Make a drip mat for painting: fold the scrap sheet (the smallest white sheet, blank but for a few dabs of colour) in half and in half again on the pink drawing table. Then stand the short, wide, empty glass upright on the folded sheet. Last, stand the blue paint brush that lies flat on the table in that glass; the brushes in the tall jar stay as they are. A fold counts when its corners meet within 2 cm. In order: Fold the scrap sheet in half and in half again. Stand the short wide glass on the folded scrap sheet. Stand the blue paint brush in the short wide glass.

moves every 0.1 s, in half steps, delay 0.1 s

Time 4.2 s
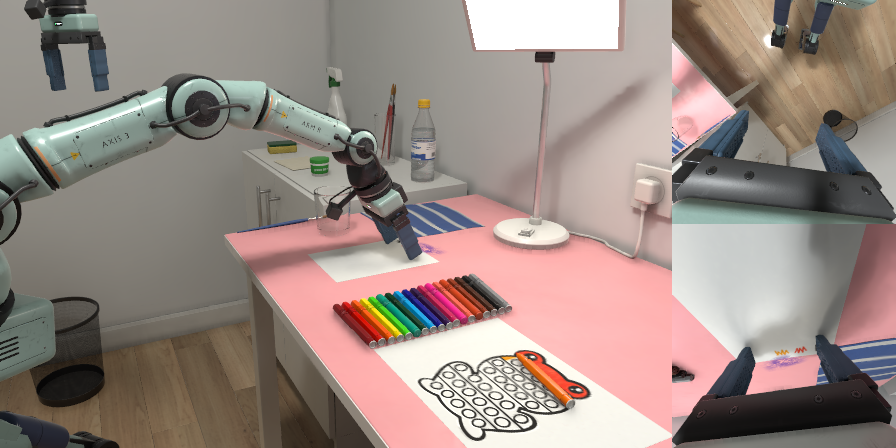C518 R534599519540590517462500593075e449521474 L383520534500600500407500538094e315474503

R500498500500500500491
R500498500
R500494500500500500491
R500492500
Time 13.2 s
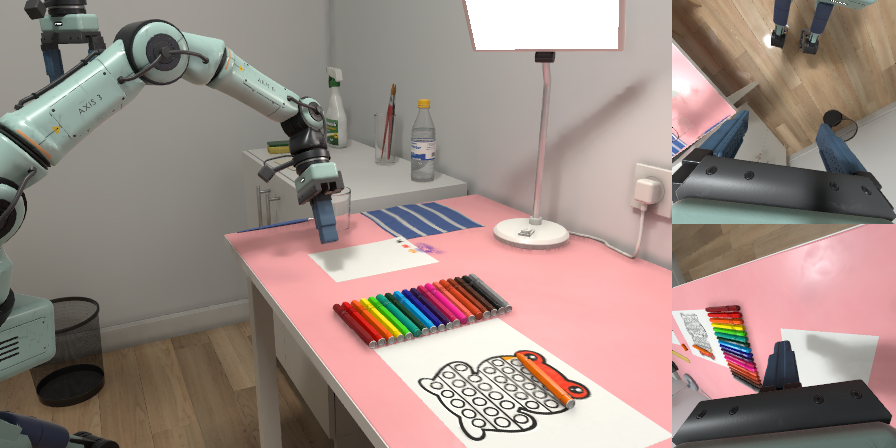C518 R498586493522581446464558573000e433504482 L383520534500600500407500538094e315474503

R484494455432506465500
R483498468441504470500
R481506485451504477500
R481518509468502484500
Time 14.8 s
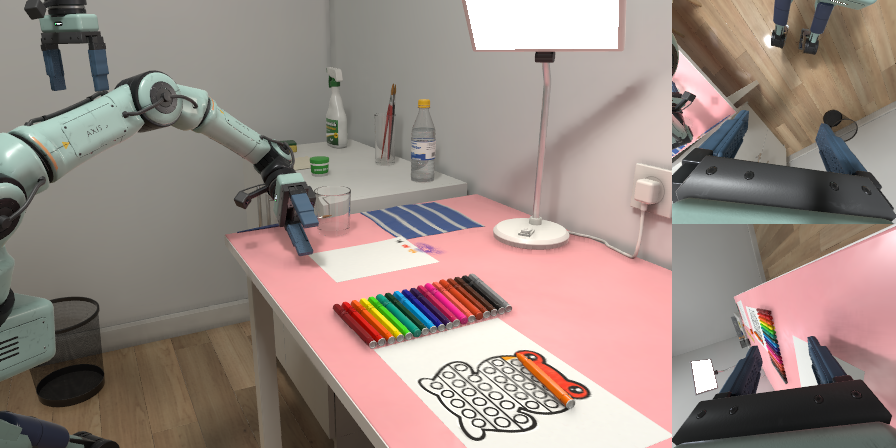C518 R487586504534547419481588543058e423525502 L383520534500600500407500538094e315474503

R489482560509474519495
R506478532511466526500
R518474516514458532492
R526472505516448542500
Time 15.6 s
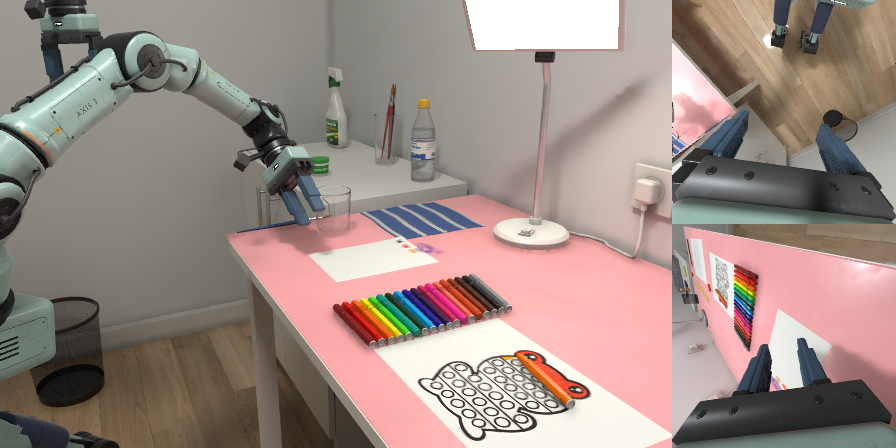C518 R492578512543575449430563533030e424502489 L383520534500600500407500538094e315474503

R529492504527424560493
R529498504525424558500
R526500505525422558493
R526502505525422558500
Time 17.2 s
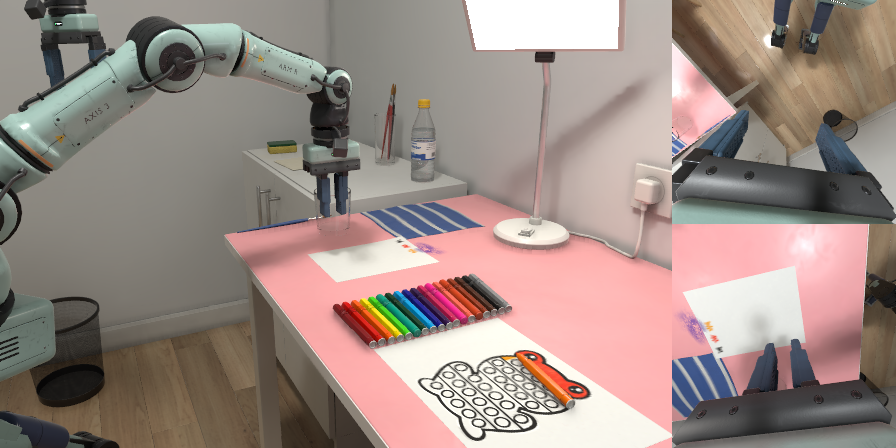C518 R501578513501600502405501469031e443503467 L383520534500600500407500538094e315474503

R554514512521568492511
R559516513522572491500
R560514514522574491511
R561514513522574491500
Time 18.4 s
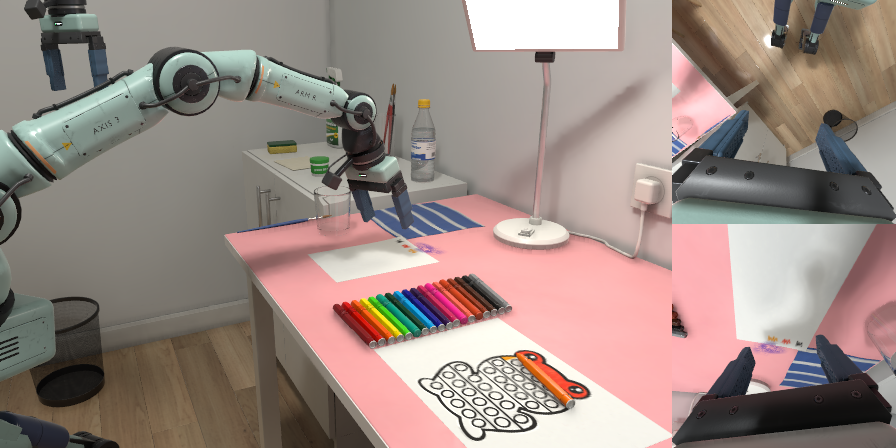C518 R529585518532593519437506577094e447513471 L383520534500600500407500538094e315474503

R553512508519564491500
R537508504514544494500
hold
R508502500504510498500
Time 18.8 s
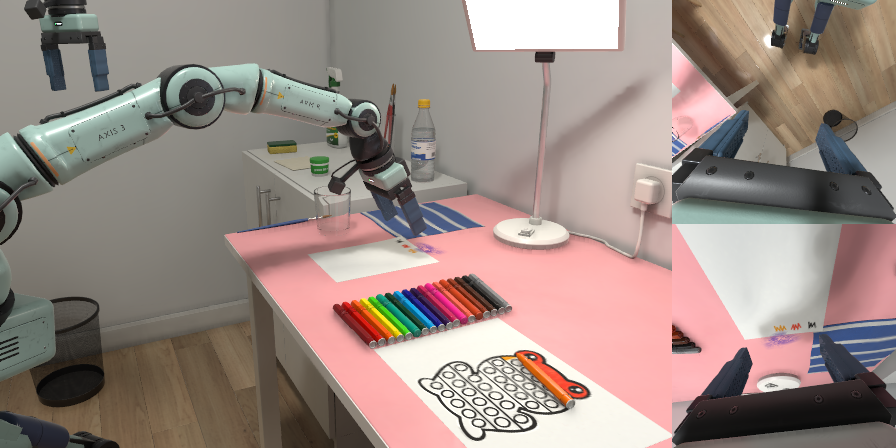C518 R536587519540590517460500592094e448519474 L383520534500600500407500538094e315474503

hold
hold
hold
R500518500
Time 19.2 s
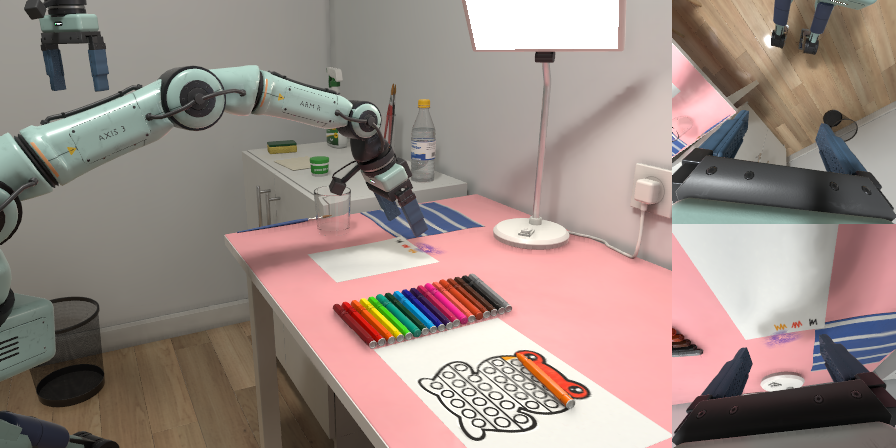C518 R536587519541590517462500592094e448519474 L383520534500600500407500538094e315474503

R497536500
R496556499
R496564499
R497558500
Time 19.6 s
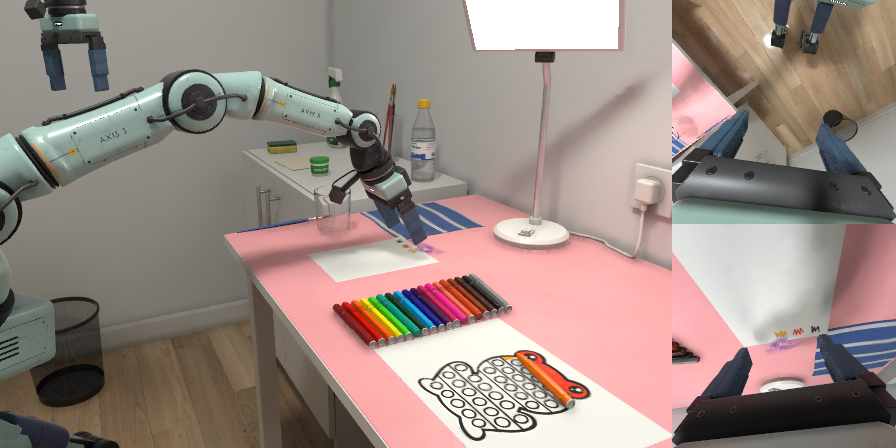C518 R535593519540590517462500592094e448521475 L383520534500600500407500538094e315474503

R499548501500502500500
R499530501
R500516500
hold
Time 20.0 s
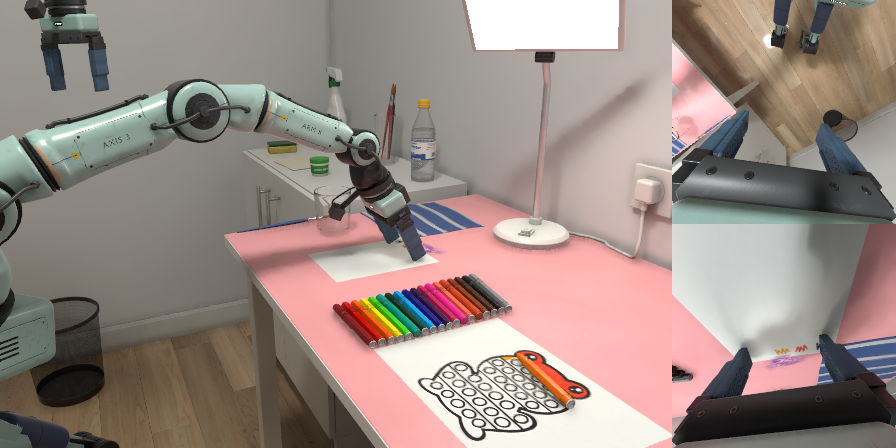C518 R535599519541590517463500593094e449523475 L383520534500600500407500538094e315474503

hold
hold
R499506499500500500490
R499504499
hold
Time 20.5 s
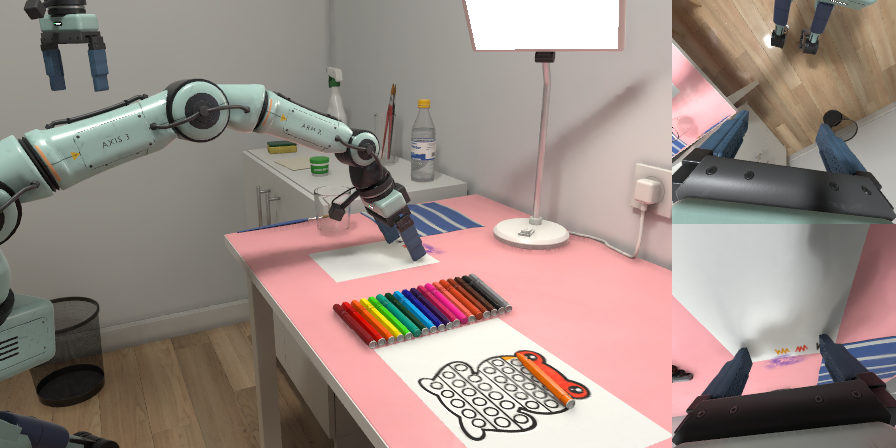C518 R535599519541590517463500593084e449523476 L382520534500600500407500538094e315474503

hold
hold
R500504500499500501490
hold
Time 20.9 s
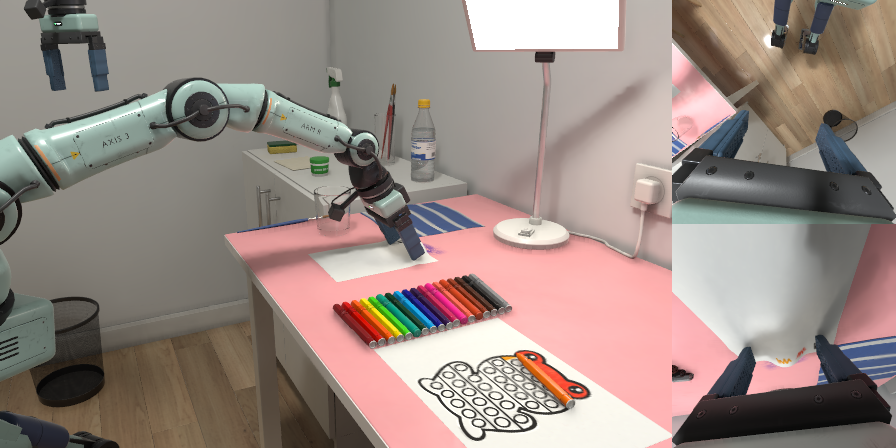C518 R535599519541590517463500593074e448523476 L382520534500600500407500538094e315474503

hold
hold
R500502500500500500490
R500500500500500500490
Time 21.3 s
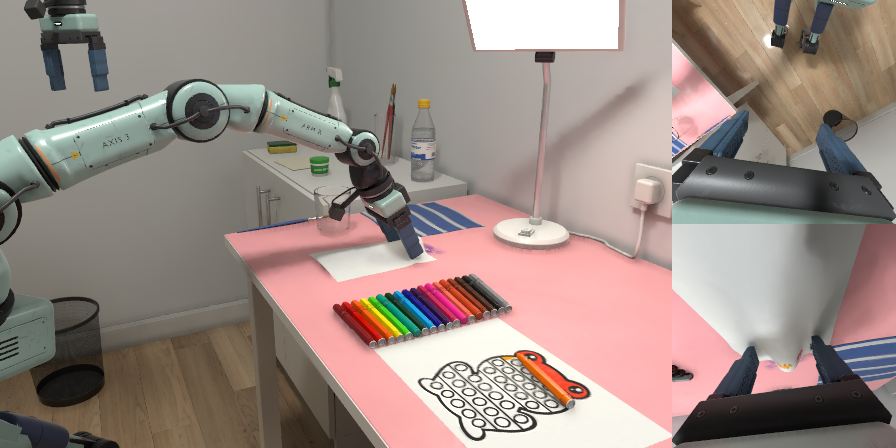C518 R535599519541590516463500593064e449524476 L383520534500600500407500538094e315474503

R499496499500500500490
R499492499500500500490
R500488500500500500490
R500484500500500500490
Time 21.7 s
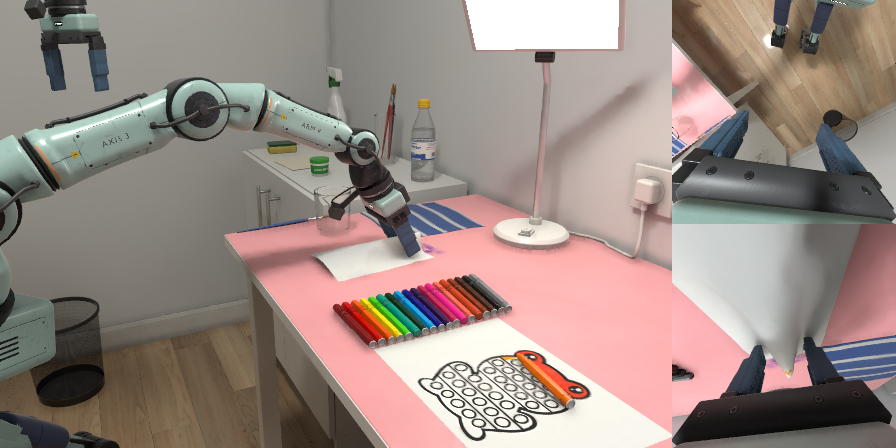C518 R535598519541590517463500593054e448523475 L383520534500600500407500538094e315474503

R500480500500500500490
R500478500500500500490
R500480500500500500490
R500482500500500500490
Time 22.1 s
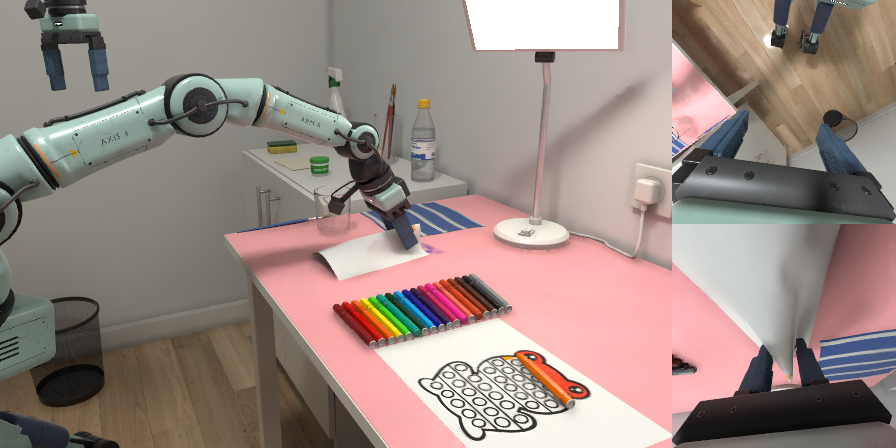C518 R535595519541590517463500593034e448521475 L383520534500600500407500538094e315474503

R500484500500500500490
R500486500500500500490
R500490500500500500490
R500494500500500500497
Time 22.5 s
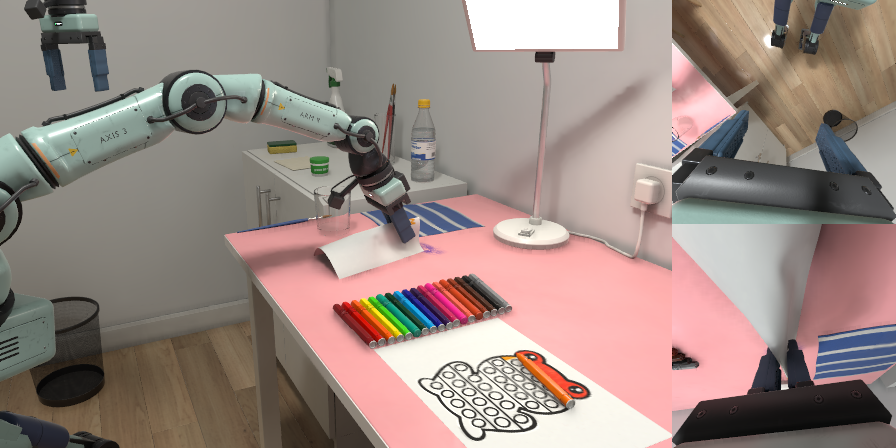C518 R535593519541590517463500593014e448520475 L383520534500600500407500538094e315474503

hold
hold
R500498500500500500494
R500498500500500500494
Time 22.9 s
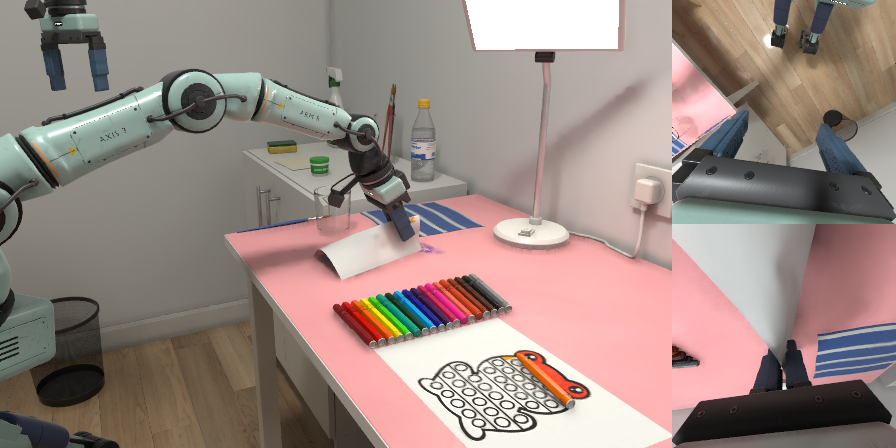C518 R535592519541590517463500593006e448520475 L383520534500600500407500538094e315474503

hold
hold
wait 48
R500498500500500500533
R500494500
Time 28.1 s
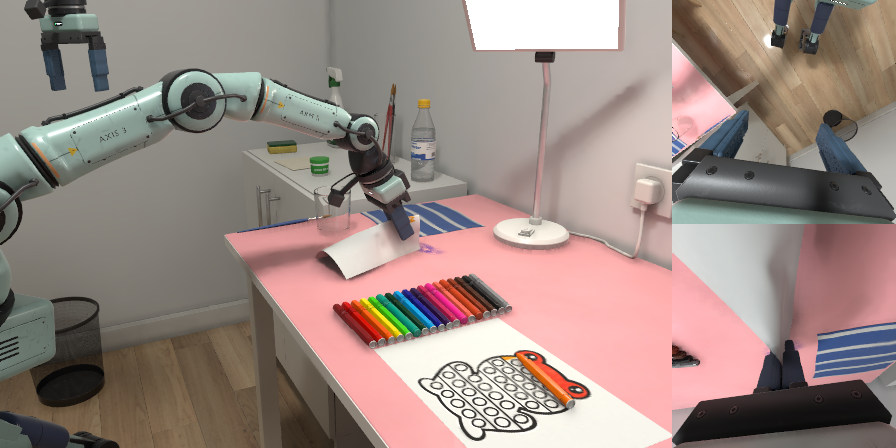C518 R535592519541590517463500593011e448520475 L383520534500600500407500538094e315474503

R499490499500500500540
R494486497500500500536
R478480491499500504540
R454468482496500510518
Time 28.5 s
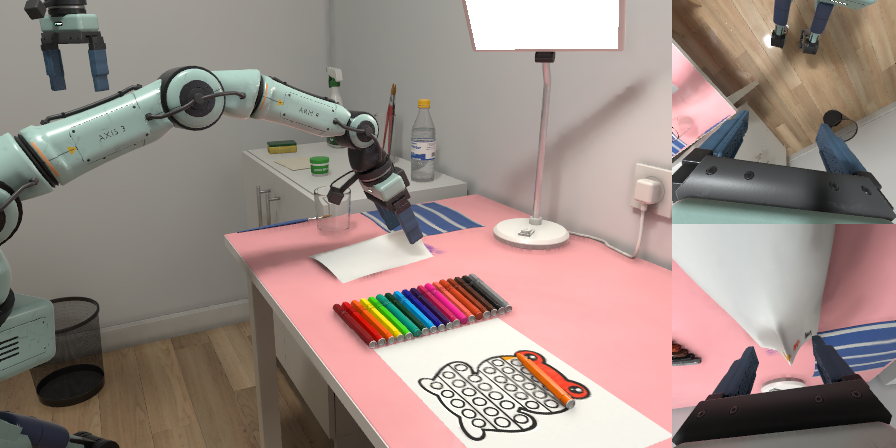C518 R534590519541590516463500593091e447518474 L383520534500600500407500538094e315474503

R428466472492500520500
R408476462487500532500
R396490456482500540500
R392500455479500546500
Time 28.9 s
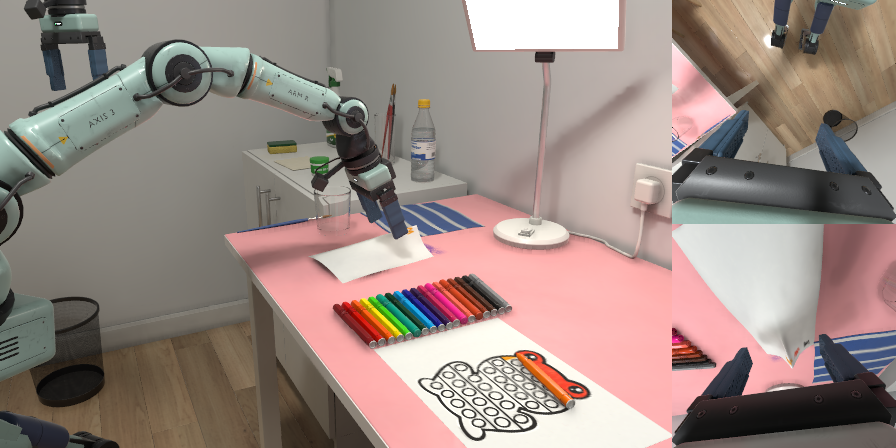C518 R522586514528595512463500593093e443508472 L383520534500600500407500538094e315474503

R395502458481500548500
R399502459482500546500
R421500468486500536500
R448500480490500523500
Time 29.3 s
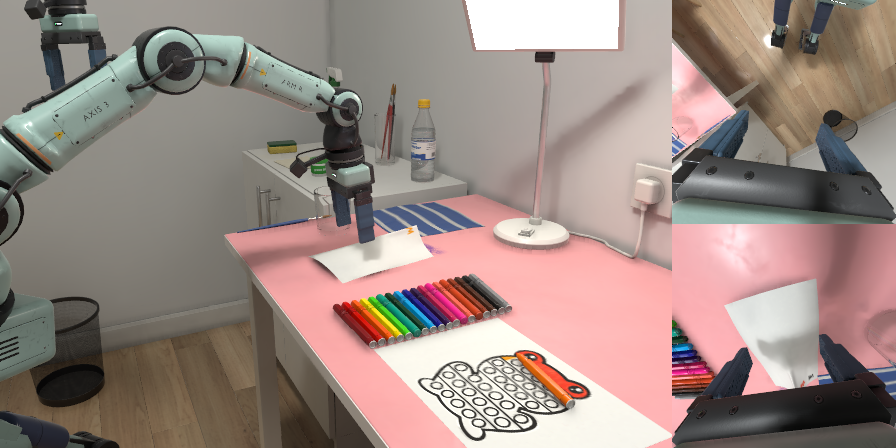C518 R507586507505600502463500593093e442504471 L383520534500600500407500538094e315474503

hold
hold
hold
hold
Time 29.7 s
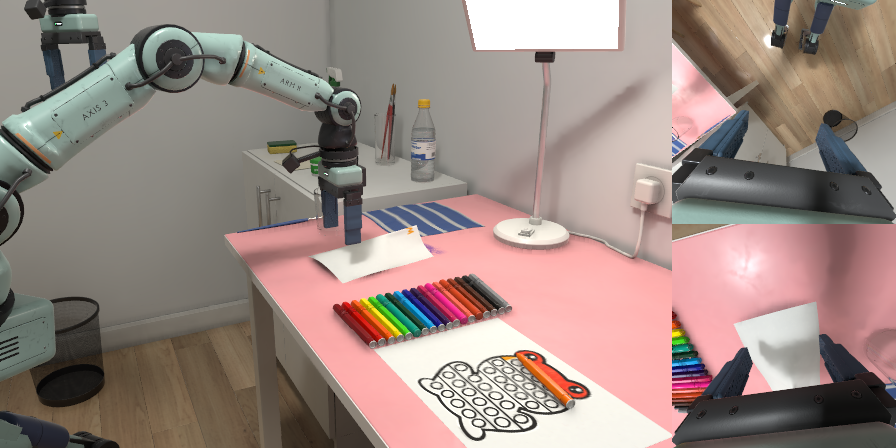C518 R504586506500600500463500593093e442504471 L383520534500600500407500538094e315474503

hold
R501520496500496500500
R503540494500490500500
R504562490500486500500
R504570490500486500500
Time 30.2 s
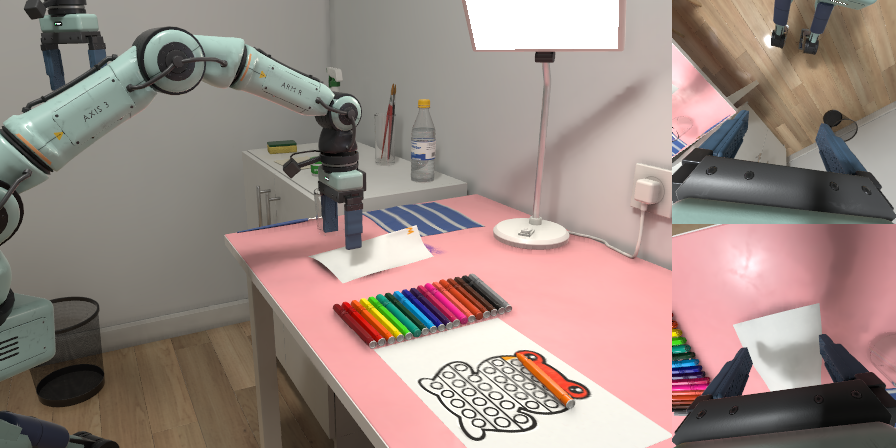C518 R504591506500600500459500591093e443506471 L383520534500600500407500538094e315474503

R502564491500490500500
R501552496
R501532499
hold
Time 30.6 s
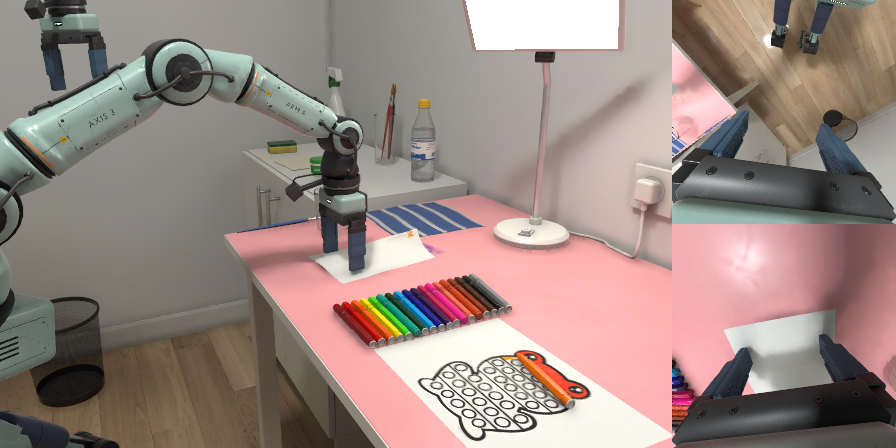C518 R504600505500600500455500589093e445509472 L383520534500600500407500538094e315474503

hold
hold
R500502500500500500490
R500502500500500500490
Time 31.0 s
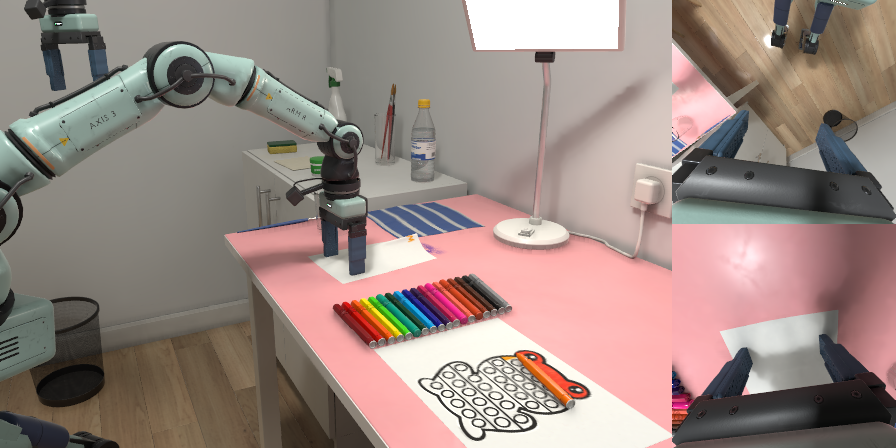C518 R504600505500600500455500589083e445510472 L383520534500600500407500538094e315474503

hold
hold
R500500500500500500490
hold
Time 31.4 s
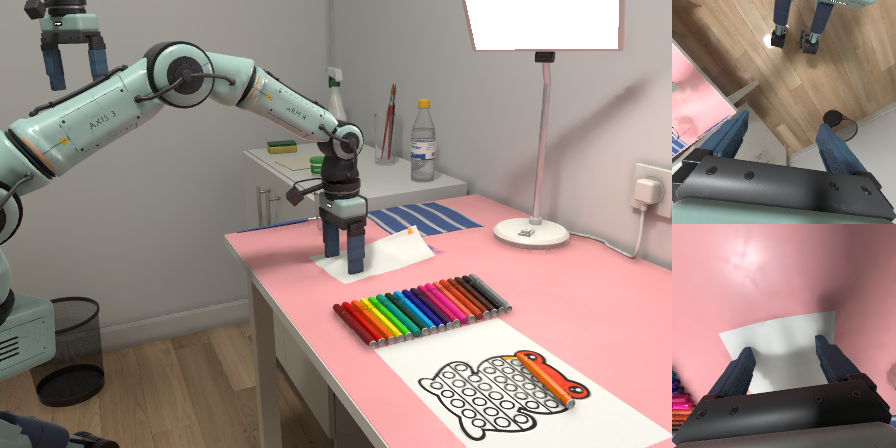C518 R504600505500600500455500589073e445510472 L383520534500600500407500538094e315474503

hold
hold
R500500500500500500490
R500498500500500500490
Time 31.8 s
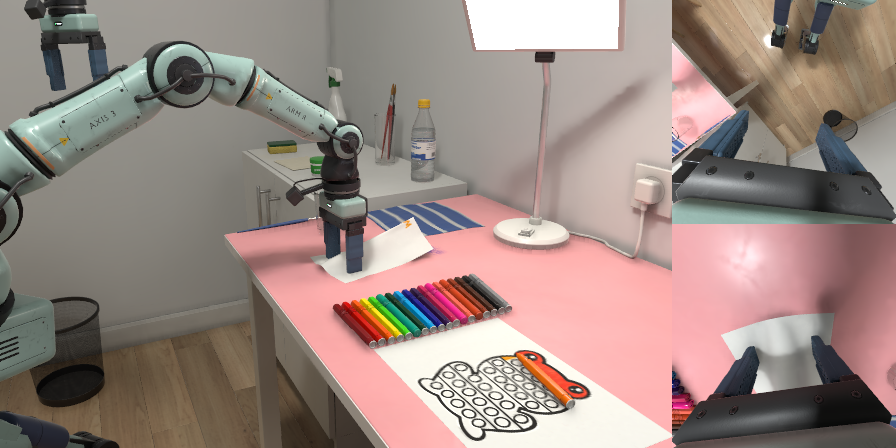C518 R504600505501600500455500589064e445510472 L383520534500600500407500538094e315474503

R500498500500500500492
R500494500
R500490500500500500490
R500486500
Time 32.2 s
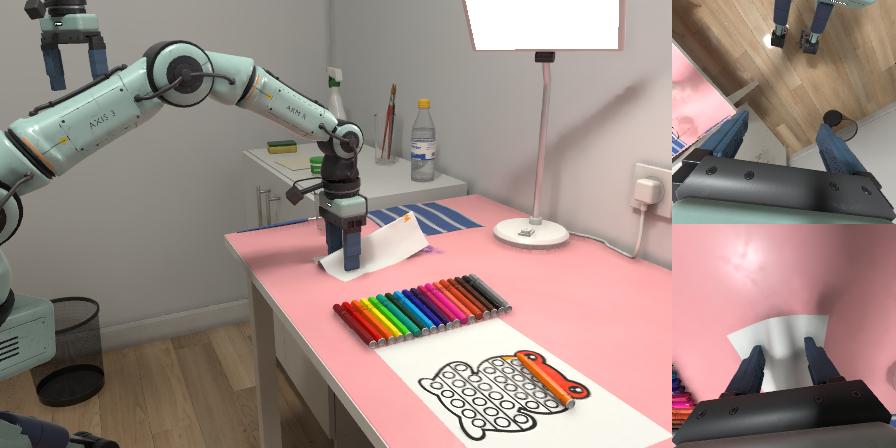C518 R504600505500600500455500589046e445509471 L383520534500600500407500538094e315474503

R500484500500500500490
R500480500
R500478500500500500490
R500480500500500500490
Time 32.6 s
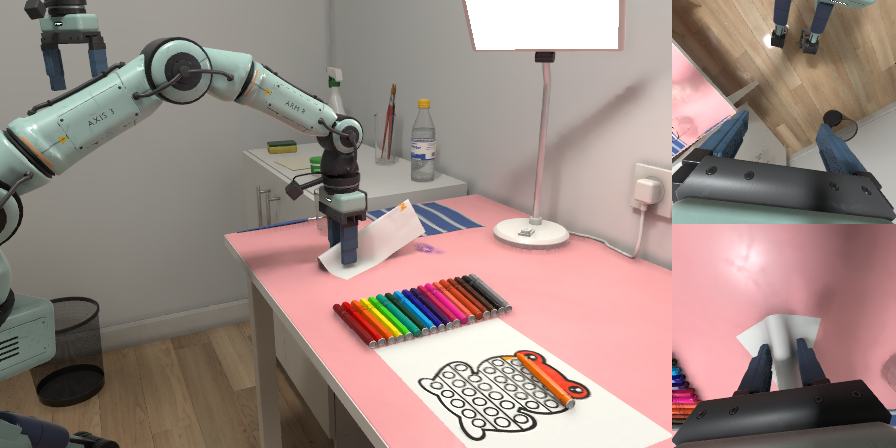C518 R504597505501600500455500589026e444508471 L383520534500600500407500538094e315474503

R500482500499500501490
R500486500499500501490
R500488500500500500492
R500492500500500500492
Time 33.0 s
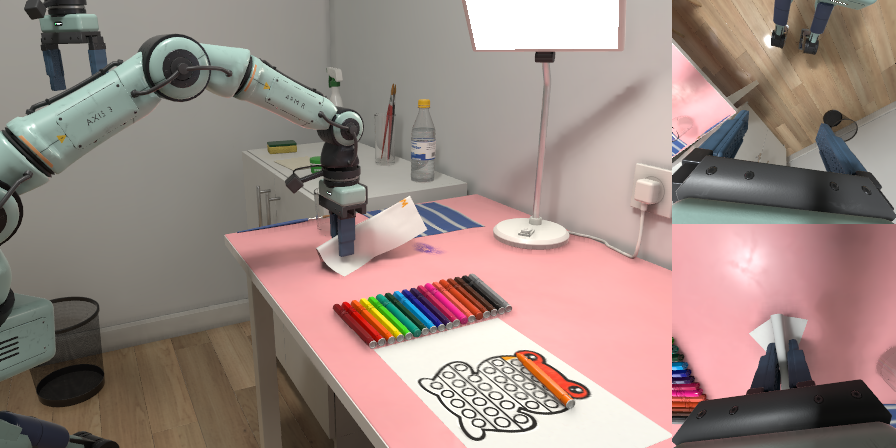C518 R504594505500600500455500589009e444507471 L383520534500600500407500538094e315474503

R500494500500500500495
hold
hold
hold
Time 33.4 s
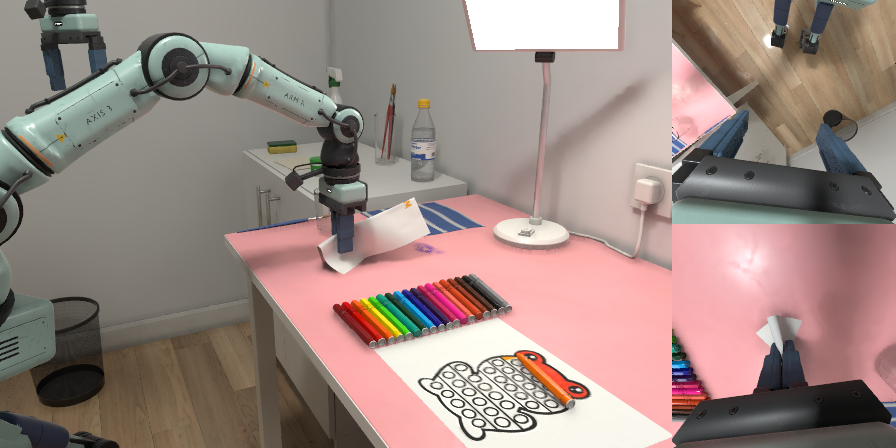C518 R504593505500600500455500589006e444507471 L383520534500600500407500538094e315474503

hold
R499496499499500499500
R491482492484500494500
R484466485470502486500
R476458476454504479500
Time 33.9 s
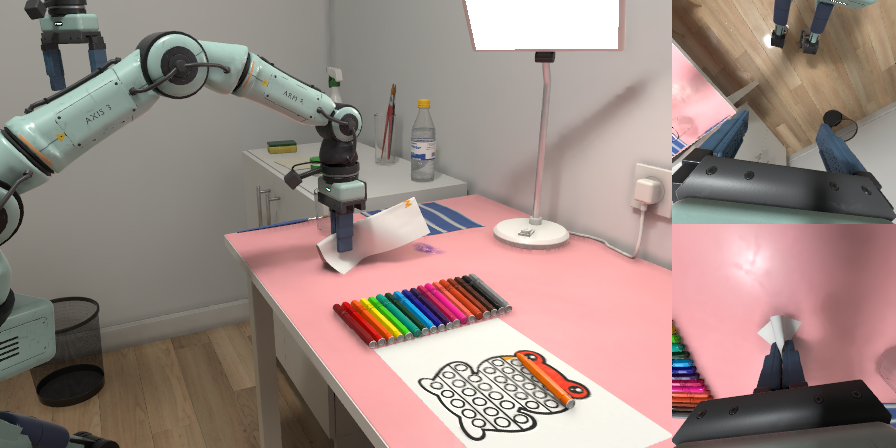C518 R503592504503600494455507589006e442505472 L383520534500600500407500538094e315474503

R476458467444504476500
R477472457436504472500
R482484451431504469500
R485492448431504466500
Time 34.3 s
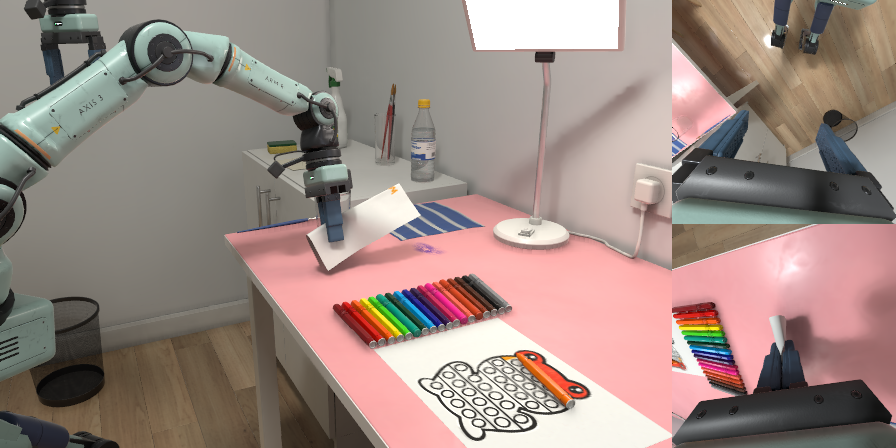C518 R500587498515592463460540583006e434503480 L383520534500600500407500538094e315474503

R485494448429504465500
R485494448429504465500
R484494453431504466500
R483500465439504472500
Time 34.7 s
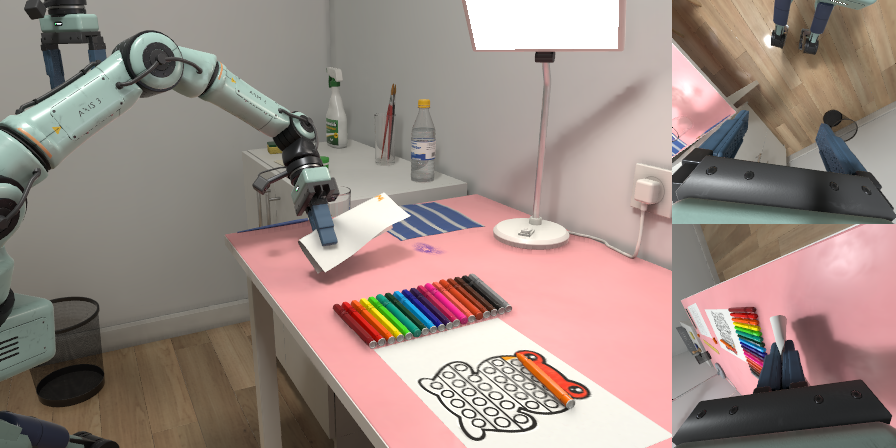C518 R497586490529568432472574562006e428509491 L383520534500600500407500538094e315474503

R482506484451504477500
R482518508468502484500
R480530528
R481536539493500496500
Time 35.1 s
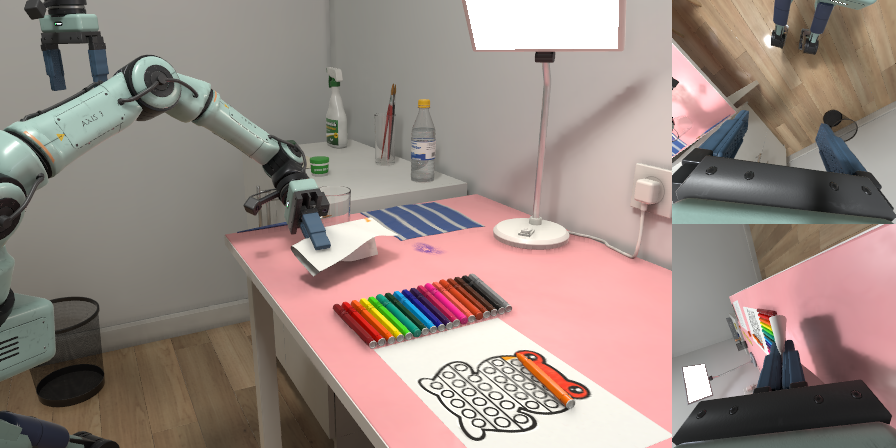C518 R494588489534548419482588544006e424519499 L383520534500600500407500538094e315474503

R482534540497500500525
R487516526
R495496512500500500540
R499478501500500500532
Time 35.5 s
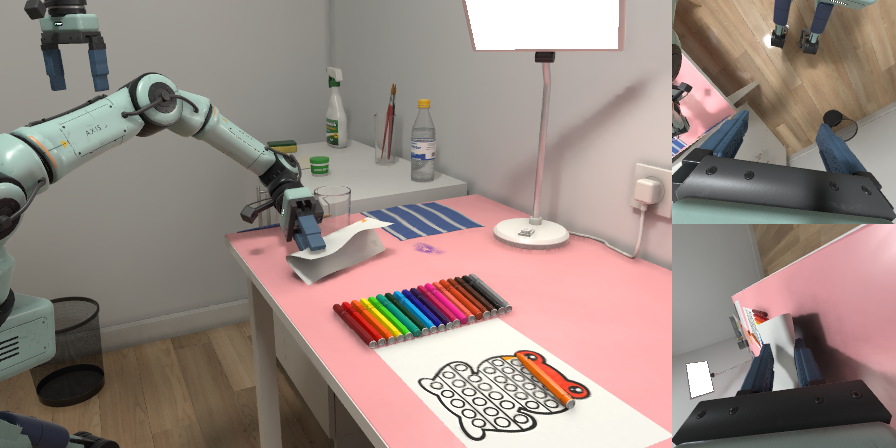C518 R492591494534547418482588543048e423524501 L383520534500600500407500538094e315474503

R499472504500500500516
R487476529
R476482559
R464488587501498501500
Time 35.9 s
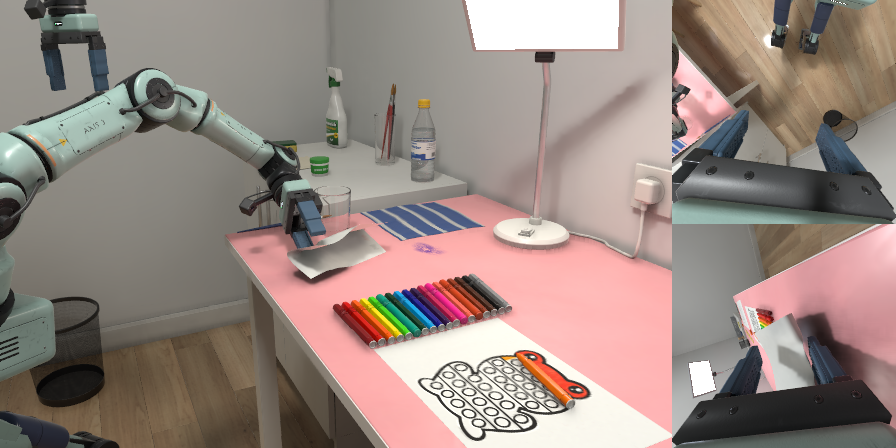C518 R491587497534547418482588543064e422523501 L383520534500600500407500538094e315474503

R463490596502494504494
R473488583505486513500
R489484560507474520495
R506478532511466526500
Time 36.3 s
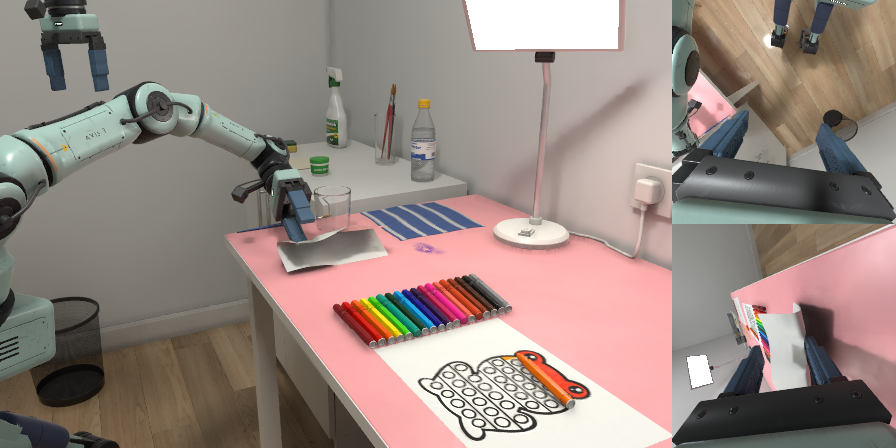C518 R486586510536550421475586544053e420527504 L383520534500600500407500538094e315474503

R516474515514458532492
R526470505517448540500
R531468501521438549492
R534470498522430556500
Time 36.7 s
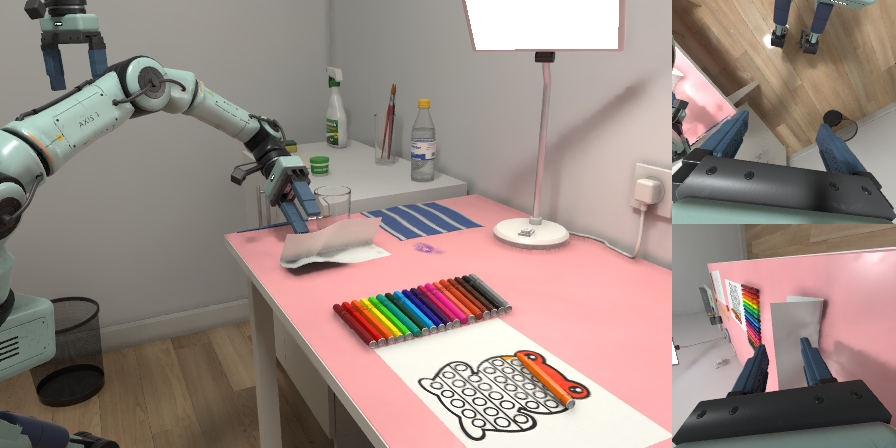C518 R490581512543564436448575541037e420512498 L383520534500600500407500538094e315474503

R534474501525426558493
R531484501525424558500
R530492503525424558493
R527498506525424558500
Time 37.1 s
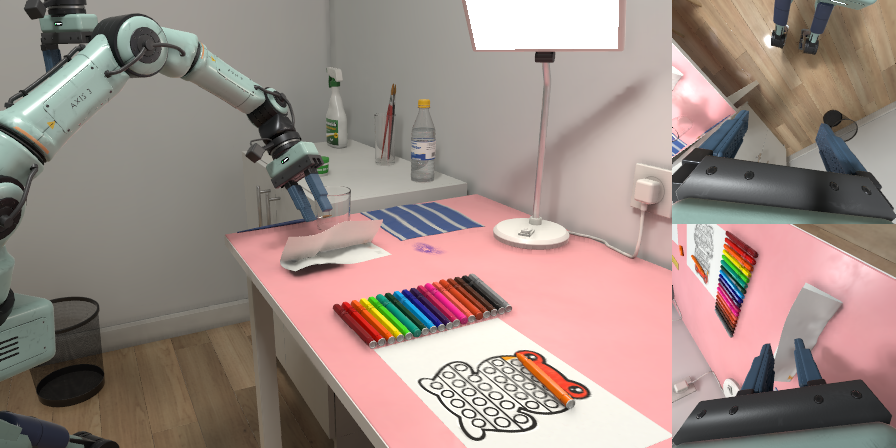C518 R495578512539584463415549521023e426498484 L383520534500600500407500538094e315474503

R526502505525424558493
R523502505525422558500
R521502503525424558496
R521500503524430554500
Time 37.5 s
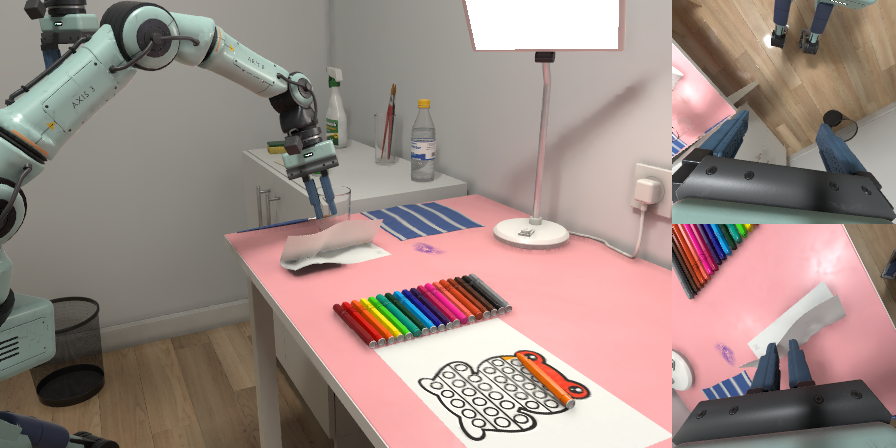C518 R498579513520597488402518488012e435497473 L383520534500600500407500538094e315474503

R517500502520440546500
R511500499514458532500
R506500500509476517500
hold
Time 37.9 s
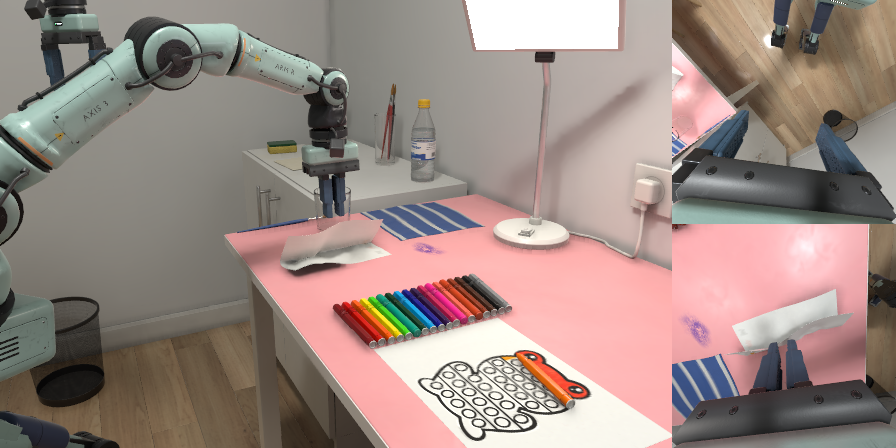C518 R501579513501600499407501463012e442503469 L383520534500600500407500538094e315474503

hold
hold
R500500500
R497504503500498500495
R488520516500492500500
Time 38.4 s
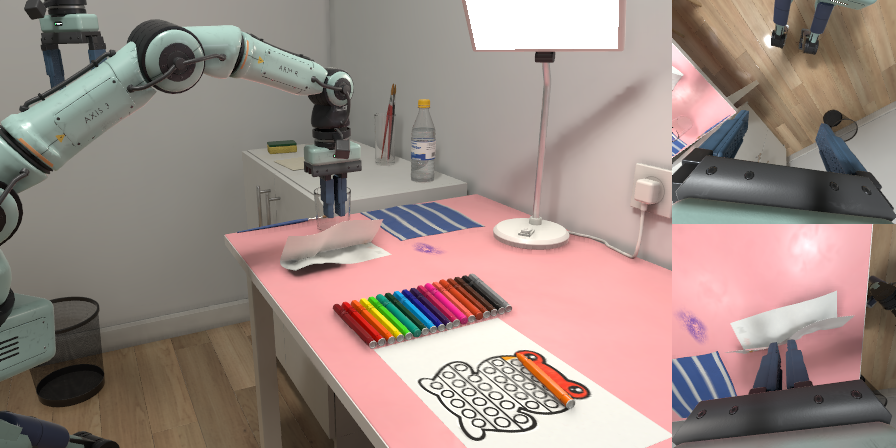C518 R501579513500600500407500462012e442503469 L383520534500600500407500538094e315474503

R479540529500484500493
R473566538499480501500
R475582537500480500500
R485586522500486500500
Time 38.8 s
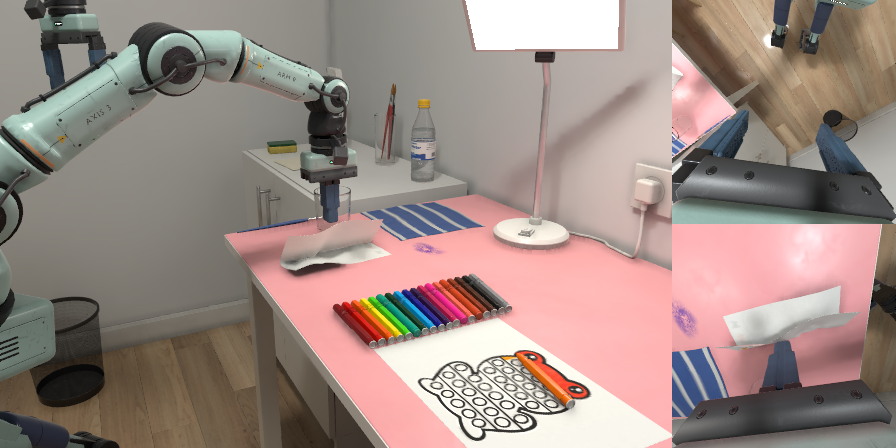C518 R498585517500600500411500455000e442506472 L383520534500600500407500538094e315474503

R496580504
R504568493500496500500
R505556488
R504538493
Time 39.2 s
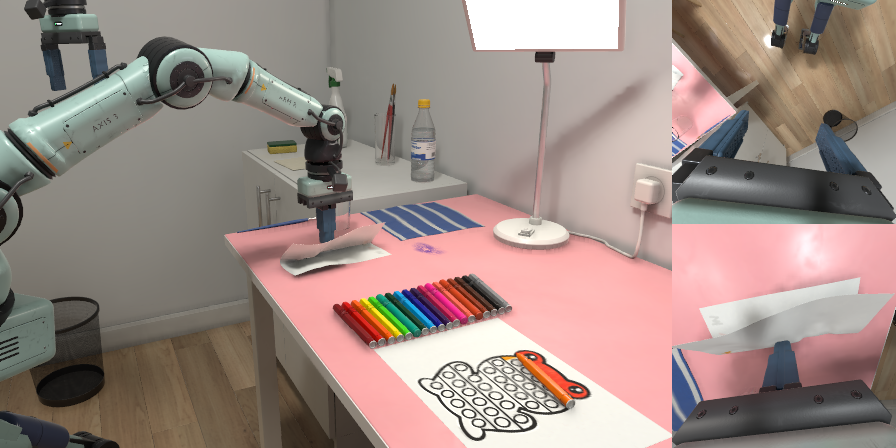C518 R497597518500600500413500451000e444511473 L383520534500600500407500538094e315474503

hold
R500492500
R499476501500500500532
R499466504
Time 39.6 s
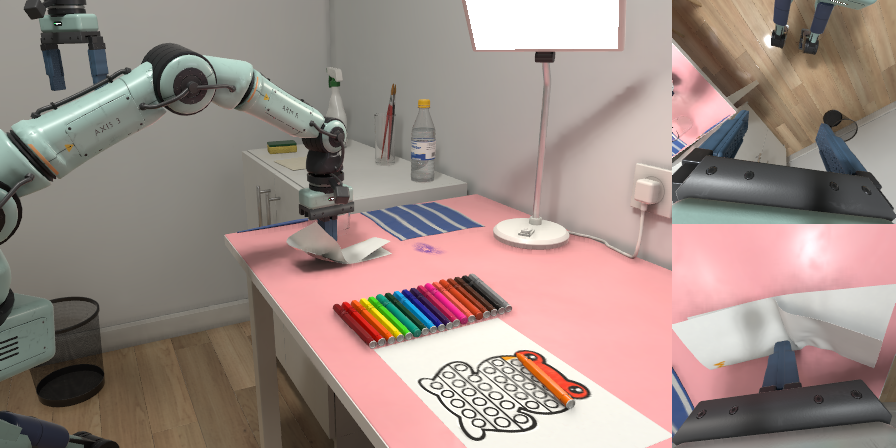C518 R497600518500600500413500450000e444511473 L382520534500600500407500538094e315474503

R499462504500500500540
R499466504500500500531
R499474501500500500540
R499478501500500500531
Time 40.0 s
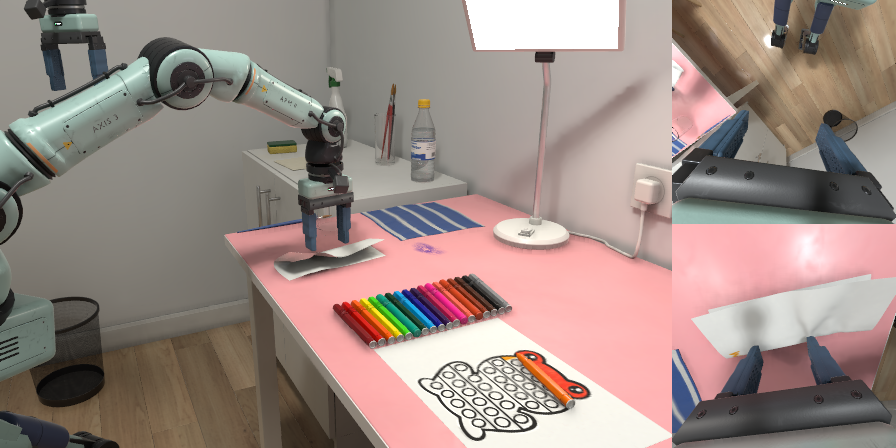C518 R497595518500600500413500450077e444509473 L383520534500600500407500538094e315474503

R500482500
R501500499
R504520496
R504538493
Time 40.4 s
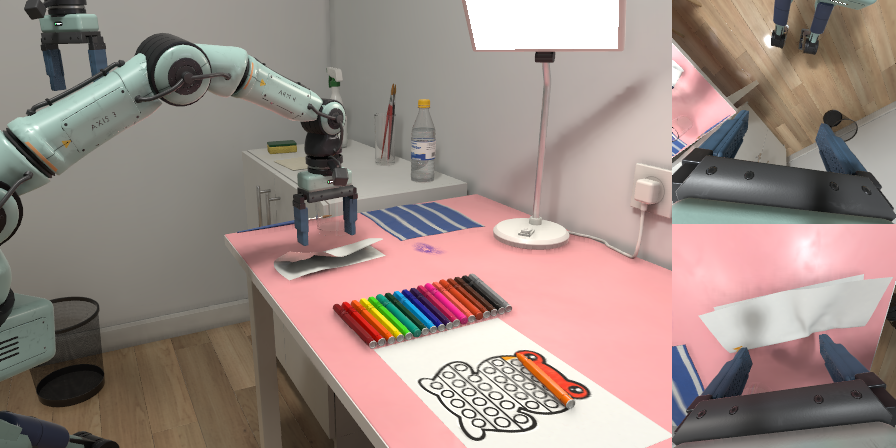C518 R497592518500600500413500450094e443508473 L383520534500600500407500538094e315474503

R504544493
R501542496
R501536499
R500524500
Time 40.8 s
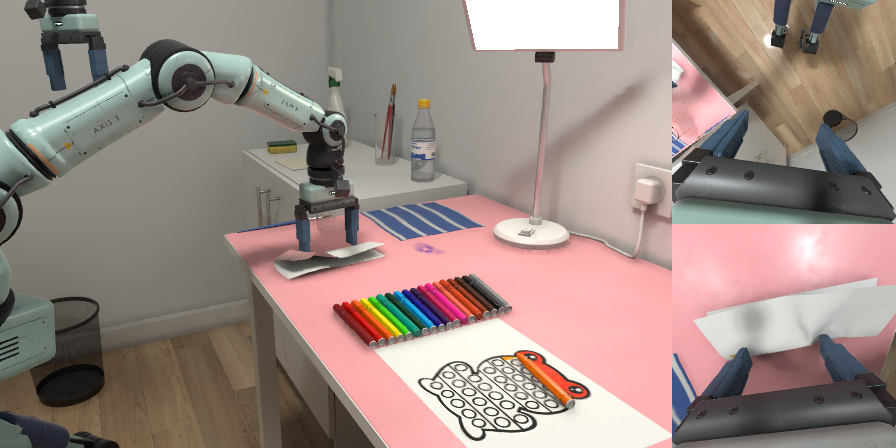C518 R497599517500600500413500450094e445511473 L383520534500600500407500538094e315474503

hold
hold
hold
R500506500500500500490
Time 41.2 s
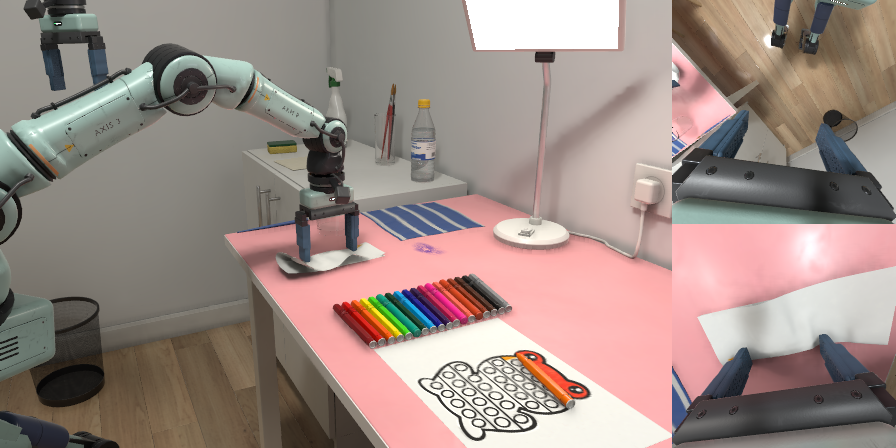C518 R497600517500600500413500450094e445512473 L382520534500600500407500538094e315474503

hold
R500506500500500500496
hold
R500506500500500500490
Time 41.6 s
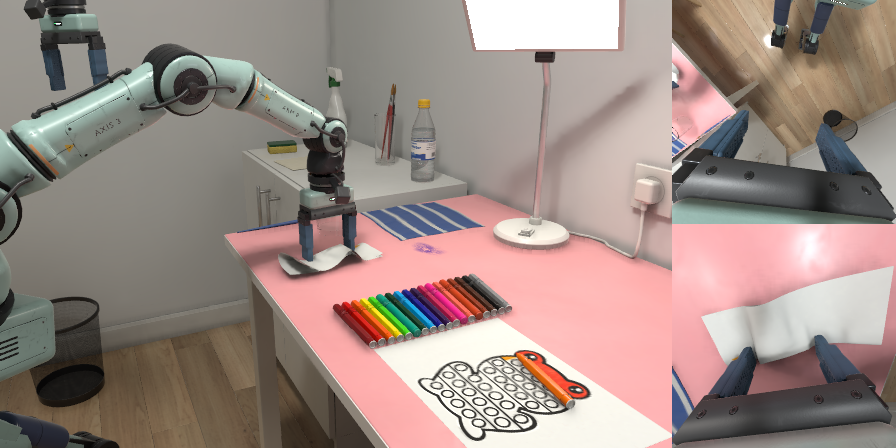C518 R497600517500600500413500450082e445512473 L382520534500600500407500538094e315474503

hold
R500506500500500500497
hold
R500506500500500500490
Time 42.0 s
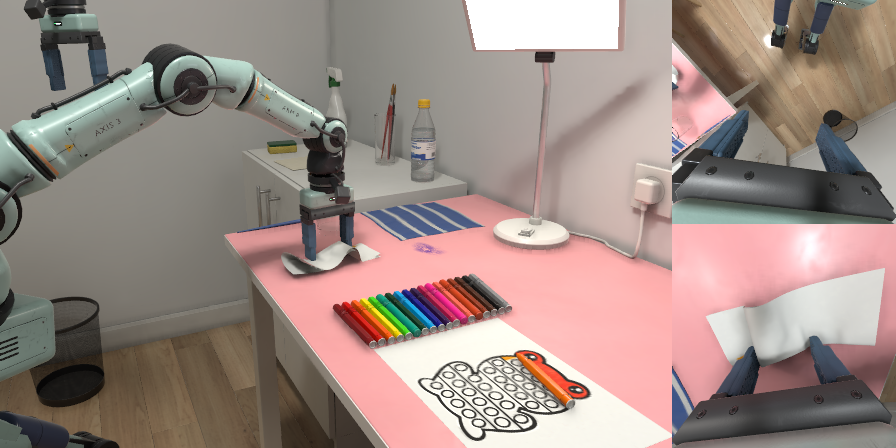C518 R497600517500600500413500450070e445512473 L382520534500600500407500538094e315474503

hold
hold
hold
R500506500500500500512
hold
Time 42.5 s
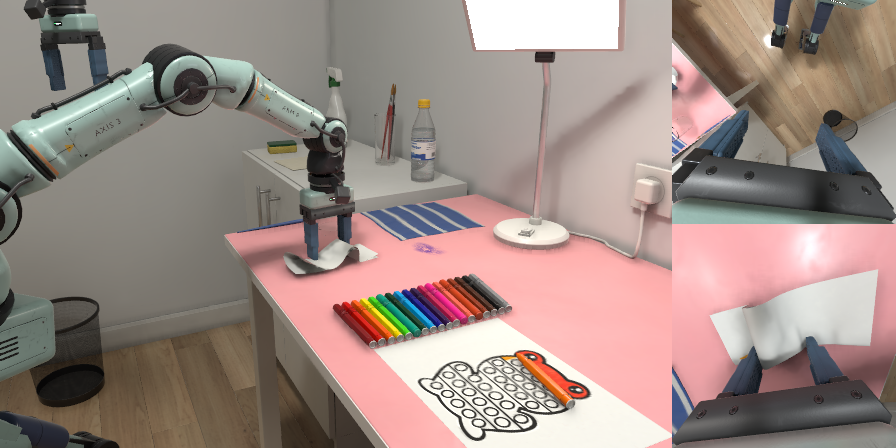C518 R497600517500600500413500450060e445512473 L382520534500600500407500538094e315474503

hold
hold
R500506500500500500511
hold
